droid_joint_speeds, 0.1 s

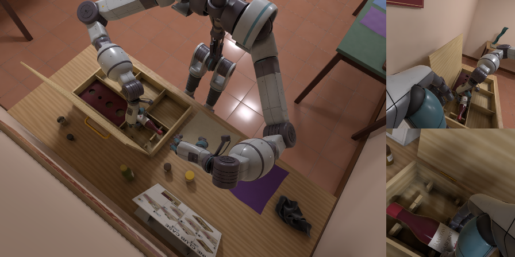R joints 73 46 -91 116 53 -74 76, 519 -97 887, -39 6 -92, 92 0 -39, 42, tips 22 27 153, 29 90 154, 6 90 154. L joints 63 47 -25 92 113 -103 5, 584 267 1280, -58 -33 -74, -57 82 8, 60, tips 21 -18 153, 30 -98 154, 6 -99 154. Torso joints 561. Base. Camera 906 426 2197, -36 -18 -91, -59 80 8

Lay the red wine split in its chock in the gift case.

[-0.04, -0.02, -0.01, -0.05, -0.04, 0.03, 0.00, 0.77, 0.000, 0.000, 0.000, 0.000, 0.000, 0.000, 0.000, 0.000, 0.000, 0.00, 0.00, 0.00, 0.01, 0.00, 0.00, 0.00, 0.50, 0.000, 0.000, 0.000, 0.000, 0.000, 0.000, 0.000, 0.000, 0.000, 0.000, 0.000, 0.000, 0.00]
